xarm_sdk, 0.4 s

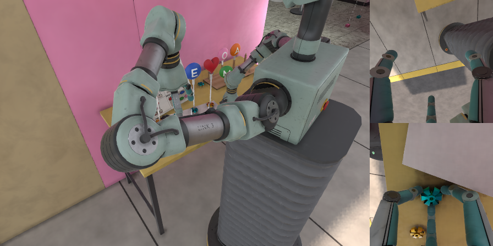R 437 -333 15, 0 0 -100, 83 -55 0, 44, tips 0 -29 147, 27 15 146, -26 15 146. L 240 336 545, 0 1 -100, 0 -100 -1, 142, tips 0 82 147, 71 -41 147, -71 -41 147. Base. Camera -166 721 988, 51 -55 -66, -75 -66 -4
right.set_servo_cartesian([437.0, -333.3, 14.6, -180.0, 0.1, 56.5])
right.set_gripper_position(265)
right.move_thumb(0.0, -29.1, 146.7)
right.move_index(26.6, 15.3, 146.2)
right.move_middle(-26.4, 15.2, 146.4)
left.set_servo_cartesian([240.1, 336.5, 544.5, -179.6, -0.1, 0.1])
left.set_gripper_position(850)
left.move_thumb(0.0, 82.0, 146.6)
left.move_index(71.1, -41.0, 146.5)
left.move_middle(-71.1, -41.0, 146.5)
base.move(0.0, 0.0, 0.0)

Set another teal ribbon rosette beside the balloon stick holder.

right.set_servo_cartesian([436.3, -333.6, 35.3, -179.9, 0.2, 56.5])
right.set_gripper_position(143)
right.move_thumb(0.0, -23.0, 145.7)
right.move_index(21.0, 12.3, 145.3)
right.move_middle(-20.8, 11.8, 145.5)
left.set_servo_cartesian([240.6, 336.1, 544.5, -179.6, -0.1, 0.1])
base.move(0.0, 0.1, 0.0)
